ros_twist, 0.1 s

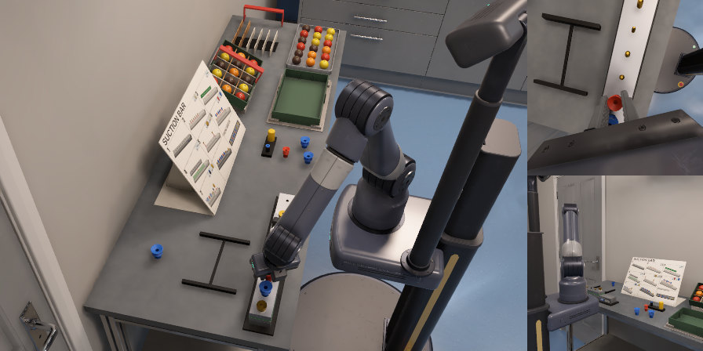R 314 285 86, 16 -25 -95, -86 -51 -1, 23. Base. Camera 204 1053 1213, 13 -70 -71, -97 -22 5

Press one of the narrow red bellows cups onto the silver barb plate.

twist: {linear: {x: 0.001, y: -0.001, z: 0.010}, angular: {x: 0.00, y: 0.00, z: 0.00}}
gripper: {position: 0.015}
cmd_vel: {linear: {x: 0.000, y: 0.000}, angular: {z: 0.00}}
